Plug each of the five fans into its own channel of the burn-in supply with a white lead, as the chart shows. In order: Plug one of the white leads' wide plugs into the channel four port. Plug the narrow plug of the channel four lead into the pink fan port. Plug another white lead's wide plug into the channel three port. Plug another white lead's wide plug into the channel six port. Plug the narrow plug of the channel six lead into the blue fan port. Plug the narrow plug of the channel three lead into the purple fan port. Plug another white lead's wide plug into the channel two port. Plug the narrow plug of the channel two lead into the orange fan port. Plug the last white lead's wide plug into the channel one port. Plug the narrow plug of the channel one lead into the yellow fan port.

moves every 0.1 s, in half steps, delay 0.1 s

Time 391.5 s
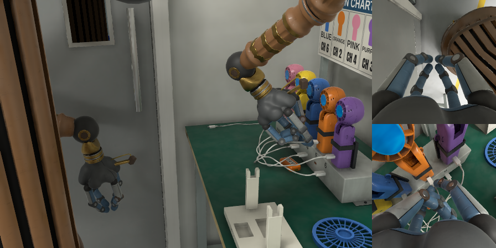C523 R582622501564574482424558470000t500535615i513499680m499493639r492500679e582505446 L432683519513599509582494443015t500518679i518500678m500482679r483500678e328574493

R507498493
R507498493
R510498495
hold
R512500497i495501497r497499500
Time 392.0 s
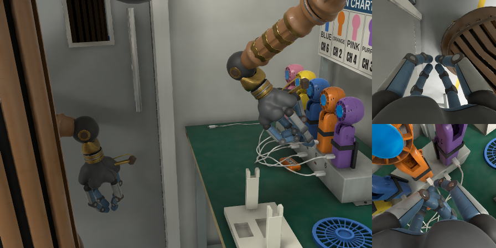C523 R582622501564575482424558470000t500535615i514499681m499493639r492501679e582505445 L432683519513599509582494443015t500518679i518500678m500482679r483500678e328574493

R512500497t500500507i492502495r494497501
Ri489502493r494495501
Ri488500494r495491501
Rt500499505i491498496r499490500
Ri494495498r506490497
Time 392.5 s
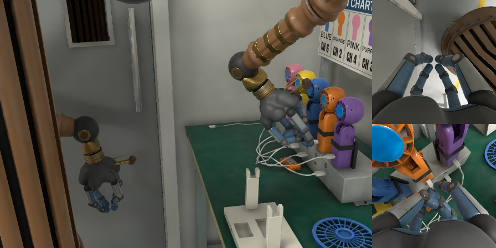C523 R584622500564574482424558470000t500535615i508502677m499493639r484502681e582505445 L432683519513599509582494443015t500518679i518500678m500482679r483500678e329574494

hold
hold
hold
Rt500499507i506500501r494506501
Rr494510500
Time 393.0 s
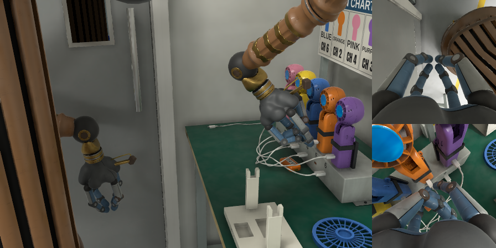C523 R583622500564574482424558470000t500535614i508502678m499493639r482496682e582505445 L432683519513599509582494443015t500518679i518500678m500482679r483500678e328574493

Ri506500501r494510500
R502498498i506498501r494504500
Rt500499505i506498501r496497500
Rt500499504i506499500r499495498
Ri506499500r502496497
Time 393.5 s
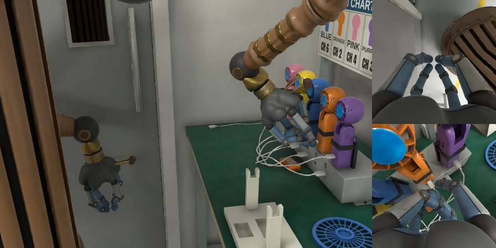C523 R584622501564574482424558470000t500535615i516501679m499493639r475504682e583504445 L432683519513599509582494443015t500518679i518500678m500482679r483500678e328574493

Rt500499505r503498497
Rt500499506
Rt500500507
hold
hold
R498500496508500499500
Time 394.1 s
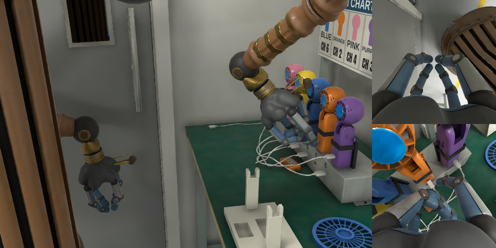C523 R584622501564574482424558470000t500535615i522500679m499493639r477500678e582504445 L432683519513599509582494443015t500518679i518500678m500482679r483500678e328574493

R498500496516500500500t500499505
R498498496518500502500
R498498496518500502500
R496500496518500502500
R495500494518500502500t500499506
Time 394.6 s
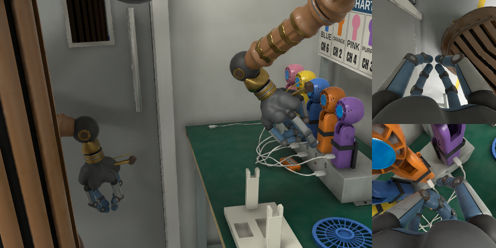C523 R584622501564577491424561478000t500535615i522500679m499493639r477500678e585504439 L432683519513599509582494443015t500518679i518500678m500482679r483500678e328574493

R496498496518500502500t500499507
R498500496518500502500e511494473
R497500494516500502500
R498500496514500502500
Rt500499505
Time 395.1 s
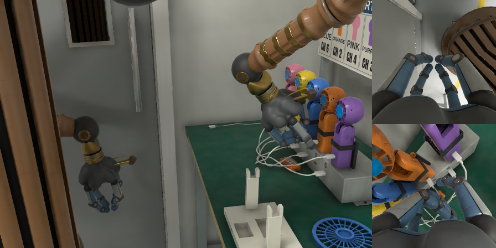C523 R583623500562578504423562488000t500535615i522500679m499493639r477500678e588504431 L432683519513599509582494443015t500518679i518500678m500482679r483500678e328575493

Rt500499504
hold
Rt500499505
Rt500500506i494500500r506500500
Rt500500507
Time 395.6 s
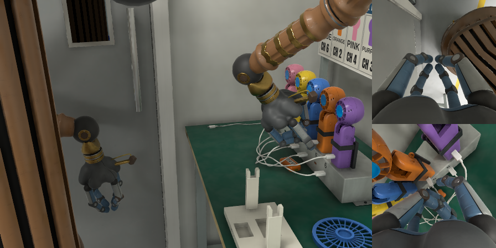C523 R582623501562579507422562490000t500535614i522500679m499492639r477500678e589504430 L432683519513599509582494443015t500518679i518500678m500482679r483500678e328575493

Rr506500499
Ri494500499r506500499
Ri494500499r506500499
Rt500499505i494500499r506500499
Ri496500500r506500499
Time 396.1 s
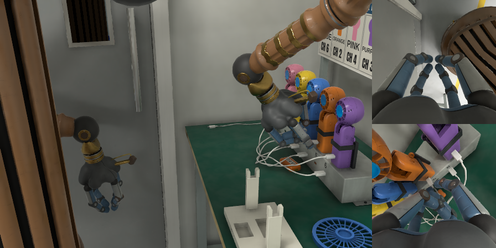C523 R582623501562579507422562490000t500535615i513500679m499493639r486500678e589504430 L432683519513599509582494443015t500518679i518500678m500482679r483500678e328575493

Rr505500499
Rr506499499
Rt500499506i497499499r506499499
R500498496t500499507i495498499
Ri493498497r506498498
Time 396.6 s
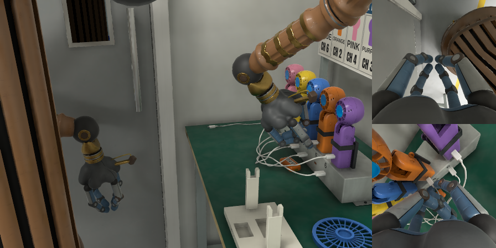C523 R582623501561579507422562490000t500535614i512501680m499493639r490500679e589504430 L432683519513599509582494443015t500518679i518500678m500482679r483500678e328575493

Ri491498496r505498499
Ri490497494r505497498
R504498500t500499505
R506498501
R508498501
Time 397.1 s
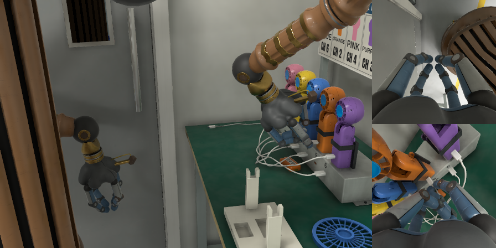C523 R582622501561579507422562490000t500535615i510500680m499493639r490500680e589504429 L432683519513599509582494443015t500518679i518500678m500482679r483500678e328575493

R510500499i500500499r500500499
R512500499t500499506i500500499r498500500
R514500499r496499500
R514498499t500500508i498497499r498496500
R514498499t500500507i498494499r500493498
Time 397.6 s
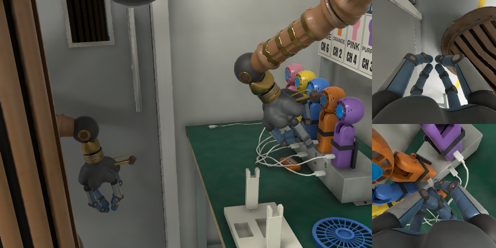C523 R584622501561579507422562490000t500535614i511503679m499492639r486503680e589504429 L432683519513599509582494443015t500518679i518500678m500482679r483500678e328575494

R512498497i497492499r506490496
R512500497
R512500497
Rt500498504i498504499r506495499
Rt500499505i497508499r506492499
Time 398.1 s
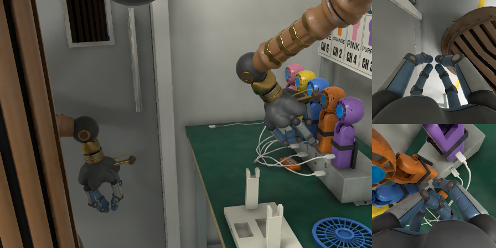C523 R585622502561579507422561490000t500535615i511496679m499493639r485504679e589504429 L432683519513599509582494443015t500518679i518500678m500482679r483500678e328575493

Rt500499506i495510498r506490499
Ri494509497r506490499
Rt500499507i493504496r507490498
Ri494497497r509490497
R507498493
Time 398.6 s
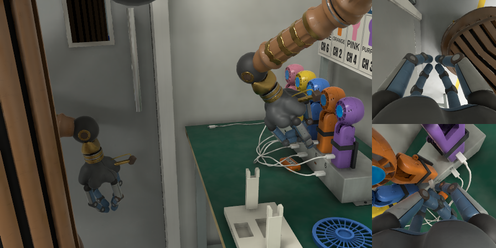C523 R585623502561579507422561490000t500535615i508508678m499493639r484505682e589504429 L432683519513599509582494443015t500518679i518500678m500482679r483500678e328575493

R503498492
R501500492t500499504i503491501r506493496
R499500492i505490502r507490496
R497498492t500499505i507490502r508490495
Rt500499506i505490501r512490493
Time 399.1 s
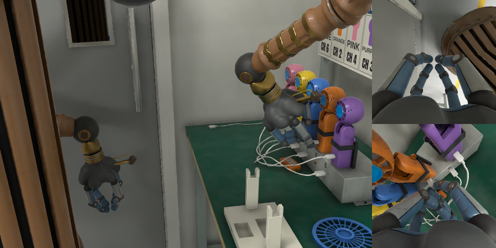C523 R584623501561579507422561490000t500535614i510502679m499493639r486502681e589504428 L432683519513599509582494443015t500518679i518500678m500482679r483500678e328575494

Rt500500507i501494500r513492492
Ri495499498r513493492
hold
Ri504500500r494500501
Rt500499505i506499501
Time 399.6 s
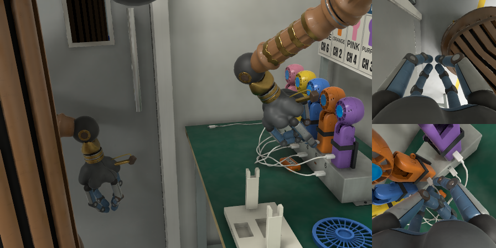C523 R583622501561579507422562490000t500535615i516494681m499493639r491498678e589504429 L432683519513599509582494443015t500518679i518500678m500482679r483500678e328575493

hold
Ri503499500r494499500
Ri499500499r494499500
Rt500499506i498501499r494500500
Rt500499507i500504499r494501500
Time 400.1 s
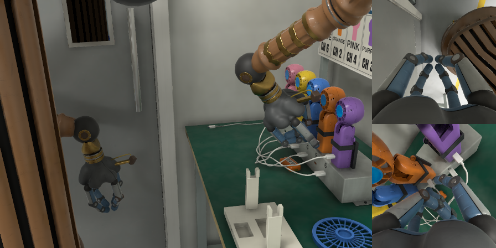C523 R584622500562579507422562490000t500535615i520493681m499493639r482498679e589504429 L432683519513599509582494443015t500518679i518500678m500482679r483500678e328575494

Ri501505499r497502500
Ri503505499
Ri502503499
Rt500499505
Rt500499504
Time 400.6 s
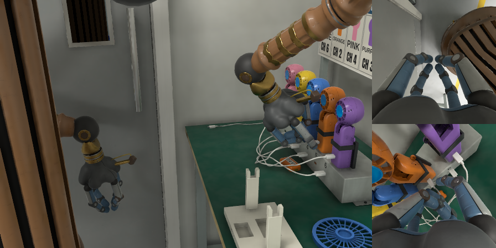C523 R584622501562579507422562490000t500535615i522499679m499493639r478500679e589504429 L432683519513599509582494443015t500518679i518500678m500482679r483500678e328575493

Ri501501500
Rt500499505
R494498499t500499506
R490498497t500500507
hold
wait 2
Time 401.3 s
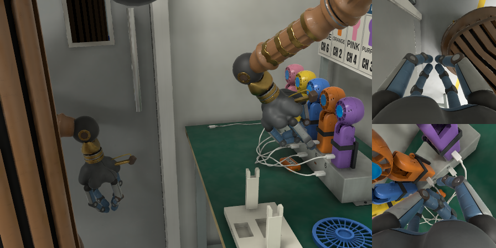C523 R583622500562579507422562490000t500535615i523500679m499493639r478500679e589504429 L432683519513599509582494443015t500518679i518500678m500482679r483500678e328575493

Rt500499505
R498498498i494500500r506500500
hold
hold
Rt500499506i494500499r506500499
Ri494500499r506500499
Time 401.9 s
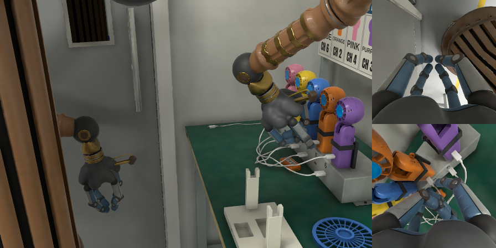C523 R582622501562579507422562490000t500535615i517500679m499493639r483500679e589504429 L432683519513599509582494443015t500518679i518500678m500482679r483500678e328575493

Rt500499507i494500499r506500499
Ri494500499r506500499
Ri497500500r503500500
Rt500499505r503500500
Rt500499504r505500499
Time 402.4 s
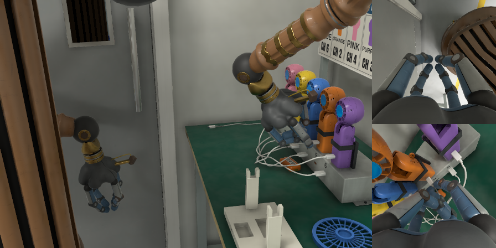C523 R582622500561579507422562490000t500535615i512500679m499493640r489500679e589504429 L432683519513599509582494443015t500518679i518500678m500482679r483500678e328575493

Rr506500499
Rt500499505
Rt500499506r505500498
Rt500500507r504500497
R502500498r500500498
Rr497499500
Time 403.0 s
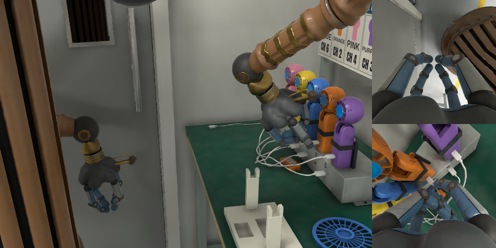C523 R582622501561579507422562490000t500535615i513501680m499492639r491500679e589504429 L432683519513599509582494443015t500518679i518500678m500482679r483500678e328575493

R504500500r496499500
R506500499t500499505r498498500
R506500499r500498499
R506498499i498499499r503498499
R508498499i497498499r506498499
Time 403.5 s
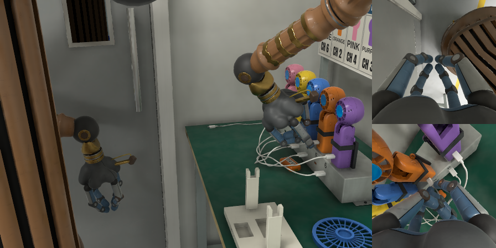C523 R583623501561579507422562490000t500535615i511501679m499493639r488500679e589504429 L432683519513599509582494443015t500518679i518500678m500482679r483500678e328575493

Rt500499506i496497499
Rt500499507i494495498r506496499
Ri493493497r506494498
Ri491491495r507493497
hold
